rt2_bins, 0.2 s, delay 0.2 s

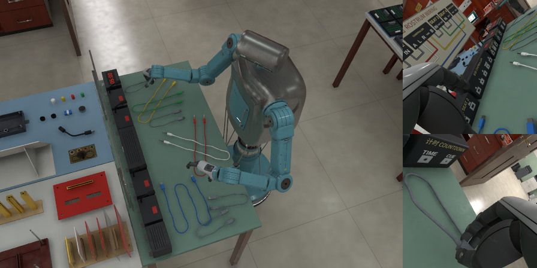R 470 -461 59, -14 -6 -99, 32 -95 2, 10, tips 16 36 122, 20 61 125, 4 62 124. L 421 255 183, 19 -23 -96, -61 73 -30, 96, tips 15 12 123, 21 -106 124, 4 -106 125. Base. Camera 762 1006 1795, -22 -50 -84, -94 34 4

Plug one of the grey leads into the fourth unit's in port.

0 127 133 131 129 127 171 255 128 128 128 128 128 128 128 128 128 128 128 128 128 128 128 0 128 128 128 128 128 128 128 128 128 128 128 128
